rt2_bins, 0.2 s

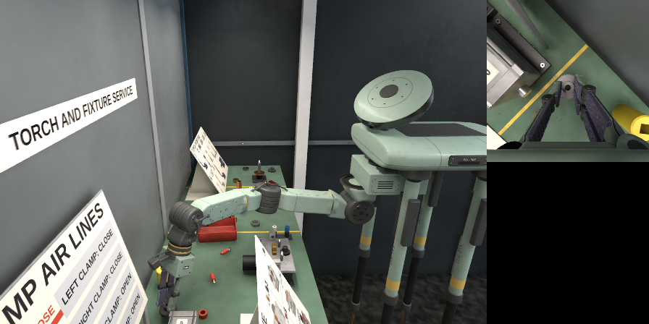R 861 397 60, 23 23 -94, 71 -71 0, 21. Base. Camera 645 1092 730, 0 -94 -35, -100 0 -1

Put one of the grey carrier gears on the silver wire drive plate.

0 114 121 143 129 120 125 233 128 128 128
